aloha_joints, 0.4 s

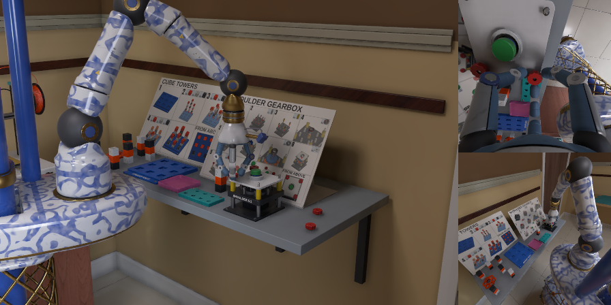R joints -18 23 -35 116 18 47 150, 453 -81 109, 1 0 -100, -100 -4 -1, 28, tips 0 -23 146, 19 11 145, -19 11 145. Torso joints 498. Base. Camera -137 -1352 583, 40 87 -28, 91 -41 0
[-0.312, 0.399, -0.615, 2.018, 0.321, 0.814, 2.616, 0.20, 0.000, -0.023, 0.146, 0.019, 0.011, 0.145, -0.019, 0.011, 0.145, 0.498, 0.000, 0.000, 0.000]

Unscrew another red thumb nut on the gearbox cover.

[-0.386, 0.418, -0.705, 2.022, 0.374, 0.823, 2.961, 0.14, 0.000, -0.019, 0.147, 0.016, 0.009, 0.147, -0.016, 0.009, 0.147, 0.498, 0.000, 0.000, 0.000]
